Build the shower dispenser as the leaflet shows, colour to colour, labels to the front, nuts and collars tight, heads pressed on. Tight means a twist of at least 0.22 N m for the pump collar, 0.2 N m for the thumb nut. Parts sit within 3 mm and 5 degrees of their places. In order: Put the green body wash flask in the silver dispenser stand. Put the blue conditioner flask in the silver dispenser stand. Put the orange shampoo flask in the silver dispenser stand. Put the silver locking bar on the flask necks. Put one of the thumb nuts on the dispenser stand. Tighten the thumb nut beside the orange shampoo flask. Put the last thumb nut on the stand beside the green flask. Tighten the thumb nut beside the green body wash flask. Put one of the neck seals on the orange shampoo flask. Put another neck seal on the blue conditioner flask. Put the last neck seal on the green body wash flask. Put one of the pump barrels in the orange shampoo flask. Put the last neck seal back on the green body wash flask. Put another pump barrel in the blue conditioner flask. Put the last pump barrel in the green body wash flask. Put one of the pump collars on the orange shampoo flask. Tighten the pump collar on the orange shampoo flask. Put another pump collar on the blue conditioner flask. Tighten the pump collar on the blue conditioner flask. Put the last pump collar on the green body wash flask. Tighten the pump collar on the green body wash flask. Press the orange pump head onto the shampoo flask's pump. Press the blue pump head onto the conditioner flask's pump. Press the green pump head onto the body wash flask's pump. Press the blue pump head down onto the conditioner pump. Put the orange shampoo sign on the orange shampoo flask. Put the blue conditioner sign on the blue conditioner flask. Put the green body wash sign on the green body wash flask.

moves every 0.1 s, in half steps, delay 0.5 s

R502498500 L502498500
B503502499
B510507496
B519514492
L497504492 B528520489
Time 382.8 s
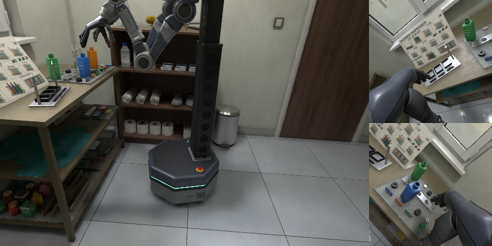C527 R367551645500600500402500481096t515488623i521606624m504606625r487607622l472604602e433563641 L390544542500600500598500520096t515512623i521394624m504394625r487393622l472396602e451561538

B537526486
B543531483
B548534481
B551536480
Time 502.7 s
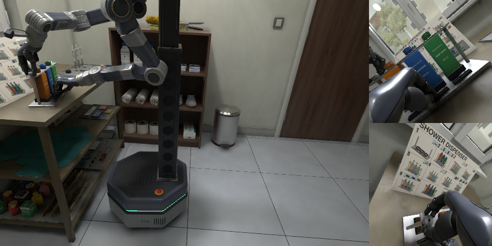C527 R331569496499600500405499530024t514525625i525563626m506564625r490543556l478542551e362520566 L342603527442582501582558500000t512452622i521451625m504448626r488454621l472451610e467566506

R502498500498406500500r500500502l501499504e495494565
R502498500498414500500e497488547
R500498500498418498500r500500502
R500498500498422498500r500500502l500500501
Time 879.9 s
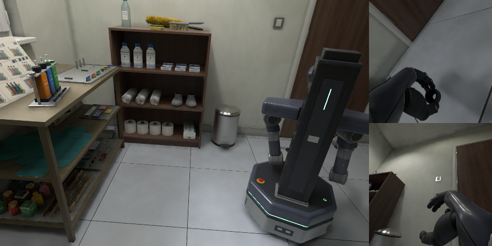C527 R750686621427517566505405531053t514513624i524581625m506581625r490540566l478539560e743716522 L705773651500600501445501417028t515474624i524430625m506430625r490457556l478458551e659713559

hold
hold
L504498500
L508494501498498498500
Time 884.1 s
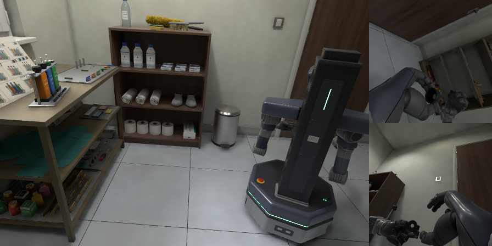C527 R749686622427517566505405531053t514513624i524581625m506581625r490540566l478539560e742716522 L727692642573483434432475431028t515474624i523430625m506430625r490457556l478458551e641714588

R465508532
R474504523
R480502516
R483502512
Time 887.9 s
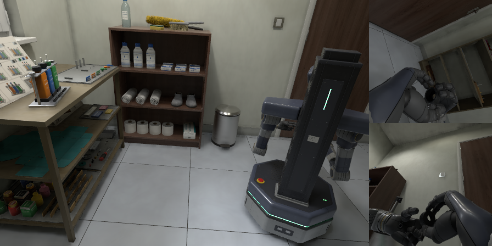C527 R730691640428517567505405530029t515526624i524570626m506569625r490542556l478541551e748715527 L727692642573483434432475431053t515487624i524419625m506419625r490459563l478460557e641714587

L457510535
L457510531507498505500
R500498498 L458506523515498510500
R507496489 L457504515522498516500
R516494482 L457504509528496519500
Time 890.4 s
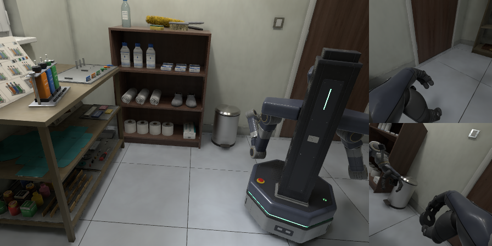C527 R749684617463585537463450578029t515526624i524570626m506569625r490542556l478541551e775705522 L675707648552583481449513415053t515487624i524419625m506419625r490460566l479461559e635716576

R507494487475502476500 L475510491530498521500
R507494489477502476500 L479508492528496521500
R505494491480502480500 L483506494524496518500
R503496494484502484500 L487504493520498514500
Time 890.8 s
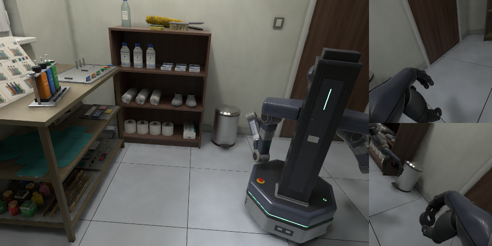C527 R752682612479595521458472586029t515526624i524570626m506569625r490542556l478541551e788694526 L665710646538592502449523417053t515487624i524419625m506419625r490460566l479461559e639716566

R502496498491500491500 L492502497513498509500
L498500498
hold
hold
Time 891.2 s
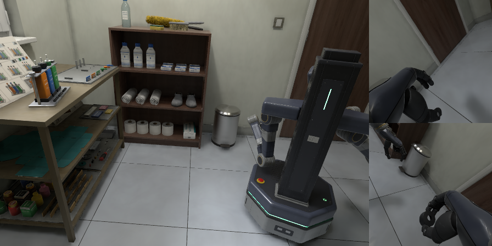C527 R755681609496600504456494590029t515526624i524570626m506569625r490542556l478541551e798682534 L660712646524595523446532422053t515487624i524419625m506419625r490460566l479461559e643715553

hold
Lt500503501i500496501m500499501r500500501
Lt500510501i499491501m500492501r500503512l500501504
Lt500518500i498482500m499483501r498488541l501499527
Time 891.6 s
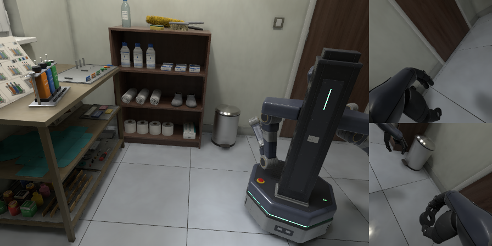C527 R755681609500600500456500590029t515526624i524570626m506569625r490542556l478541551e799678536 L659712645520594528446534423053t515487624i524419625m506419625r490460566l479461559e644714549

Lt500520499i497482499m498479500r495456554l497476546
Lt500516498i498488499m498483499r496432540l492441540
Li499493498r499445515l492440518
Lr502477500l495458496
Lr501492498l501488495
Ll501493496
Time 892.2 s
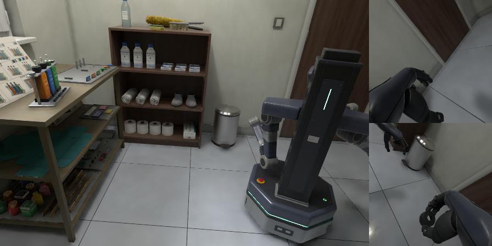C527 R755681609500600500456500590029t515526624i524570626m506569625r490542556l478541551e799678536 L659712645520594528446534423087t515504625i522401626m505403626r488450607l480460587e644714549

hold
R500494498e504488498 L500494500e504494502
R500486498e504482498 L500486500r500499500e504486502
R498480498e500478500 L498480500e500480502
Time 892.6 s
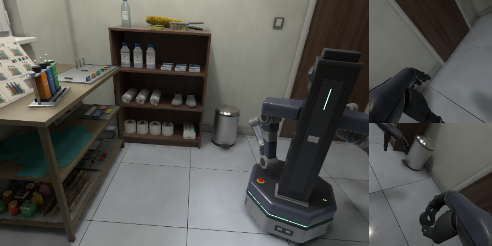C527 R755681609500600500456500590029t515526624i524570626m506569625r490542556l478541551e799678536 L659712645520594528446534423096t515512623i521398626m504394625r488397622l471399604e644714550

R498474500e500474502 L500474498e500474500
R500468500e500468502 L500468498e500468500
R500462500e500464502 L498462500e500464502
R500456498e500460504 L498458500e498462504
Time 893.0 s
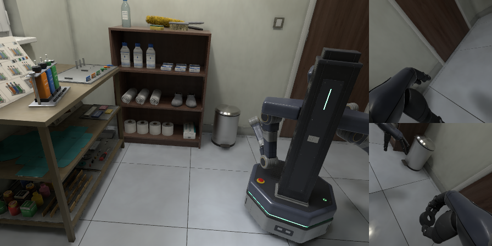C527 R755679609500600500456500590029t515526624i524570626m506569625r490542556l478541551e800676535 L659710645520594528446534423096t515512623i521399626m504394625r487394621l472395602e645712550

R500450498e503454506 L500452500e497462506
R498452500e503454506 L500452500e497462506
R498458500i498493499m501497499r500501500e500458502 L500458498e498460502
R500460498e500460500 L500460498e500460502
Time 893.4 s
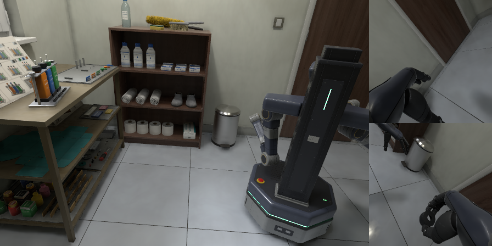C527 R755672609500600500456500590029t515526624i524570626m506569625r490542556l478541551e800670536 L659703645520594528446534423096t515512623i521399626m504394625r487393621l472395602e645706550

R500462498e500462500 L500462500e500460500
R500462500i499493498e498462500 L498462500e500460500
R498460500e500460500 L498462498e500460500
R498458498t501510498e500460502 L500460498e500462502
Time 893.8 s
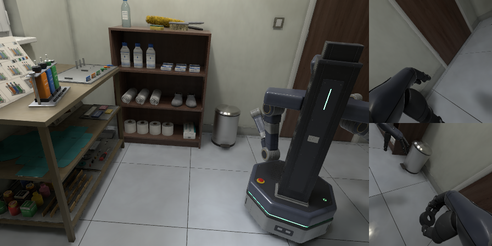C527 R755662609500600500456500590029t515526624i524570626m506569625r490542556l478541551e800660536 L659693645520594528446534423096t515512623i521399626m504394625r487393621l472395602e644697551

R500460498e500462502 L500460500e498462502
R500462500e498462500 L500462500e500460500
R500460500t502512497m500496499e500460500 L500460500e500460502
R500460498e500460502 L498460498e500460502
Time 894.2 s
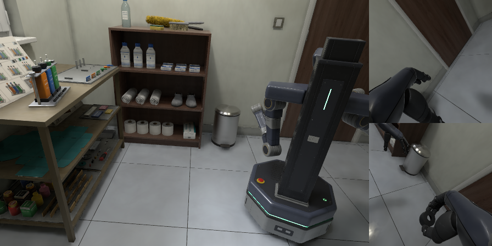C527 R755653609500600500456500590029t515526624i523570625m507569625r490543556l478541551e800651536 L659685645520594528446534423096t515512623i521399626m504394625r487393621l472395602e644689551

R498460498e500462502 L498460498e498462500
R498460498t501512497i499492498e500462502 L500462500e498462500
R500460500t501513497m500495498e500460502 L500460500e500462502
R500464500e498464500 L498464500e502460500
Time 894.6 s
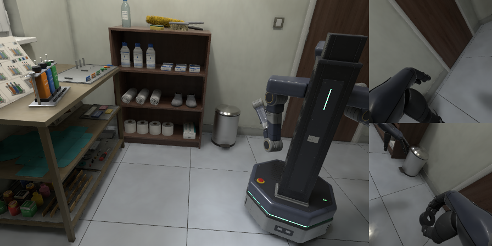C527 R755645609500600500456500590029t515525624i523570625m507569625r490543556l478541551e800642536 L659676645520594528446534423096t515512623i521399626m504394625r487393621l472395602e644680551

R498460498t501514496e500462500 L498460498e500460500
R498458498e500458502 L500460498e498460500
R500460498t501512497m500496499e500460502 L500460500e498460502
R500462500t501510498i499493499m500497499e500462500 L500462500e500460502
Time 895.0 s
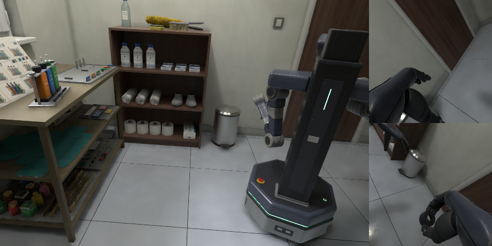C527 R755637609500600500456500590029t516526624i523570625m507569625r490543556l478541551e800636536 L659669646520594528446534423096t515512623i521399626m504394625r487393621l472395602e644674551

R500460500e500460500 L498460498e500460500
R498460498m500496499e500460500 L498460498e500460500
R498460498t501511497e500462500 L500462498e500460500
R500462498e500462500 L500462500e500462500
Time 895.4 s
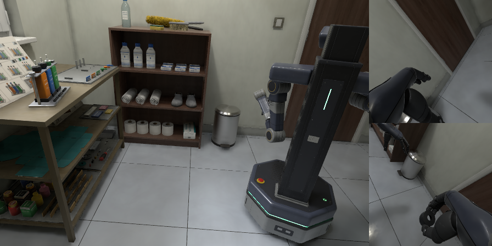C527 R755627609500600500456500590028t516526624i523570625m507569625r490543556l478541551e800625536 L659659646520594528446534423096t515512623i521399626m504394625r487393621l472395602e644663551

R500462498e498462500 L500462500e500462500
R498460498e500460502 L498460498e500460502
R498460500e500460502 L498460498e500460500
R498460500e500460502 L500460500e498460502
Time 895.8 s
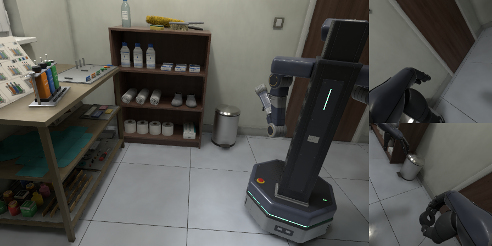C527 R755619609500600500456500590029t516526624i523570626m507569625r490543556l478541551e800617536 L659650645520594528446534423096t515512623i521399626m504394625r487393621l472395602e644654551

R500458498e500460502 L500460500e498460502
R500458498e500460502 L498458498e500460502
R498460498e500460502 L498460498e500460500
R498462498e500462502 L500462498e500460500
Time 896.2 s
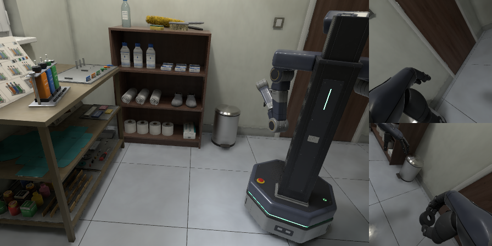C527 R755610609500600500456500590029t516526624i523570626m507569625r490543556l478541551e800608536 L659642645520594528446534423096t515512623i521399626m504394625r487393621l472395602e644646551

R498462500e500462500 L500464498e500462500
R500462500e500462502 L498462500e500462502
R500462498e498462500 L498462500e500462502
R498462498e498462500 L500462498e498460500
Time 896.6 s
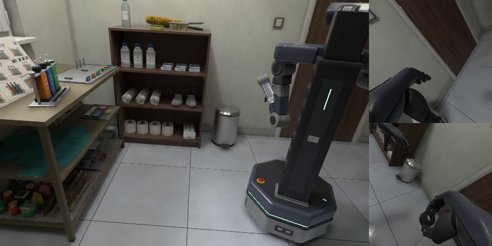C527 R755601609500600500456500590029t516526624i523570626m507569625r490543556l478541551e800599536 L659633645520594528446534423096t515512623i521399626m504394625r487393621l472395602e644637551

R498460498e500460502 L500460498e498460500
R498460498t500511498i500493498e500460502 L498460498e500460502
R500462498e498462500 L498464500e502460500
R500468498e498466496 L500470498e501458494
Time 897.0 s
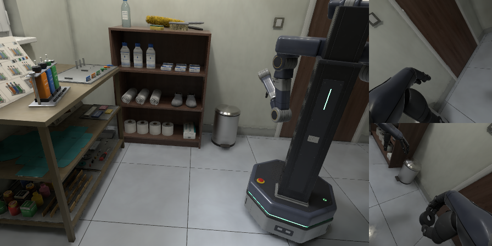C527 R755593609500600500456500590029t516526624i523570626m507569625r490543556l478541551e800591536 L659624646520594528446534423096t515512623i521399626m504394625r487393621l472395602e644628551

R500476498e496472496 L500474498e501462494
R498482498e498480498 L500480498e502476498
R498488500e500488502 L498488500e500488502
Rt501510498i499494499m500497499 Le498496502
